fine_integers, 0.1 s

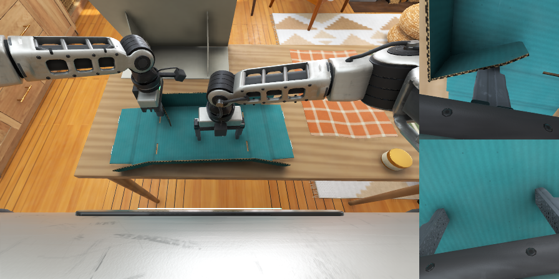R 374 -27 15, 0 0 -100, 4 -100 0, 110. L 443 158 46, -2 0 -100, -100 -3 2, 0. Base. Head 0 63. Camera 100 0 524, 46 0 -89, 0 -100 0
37447,-2728,1470,31406,674,-67,10985,44329,15802,4551,22434,-21826,-200,0,0,0,0,1,11002

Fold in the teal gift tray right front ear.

37388,-2813,-425,31396,631,-173,11000,45036,13906,4351,22380,-21801,-230,0,0,4,2,22,10992
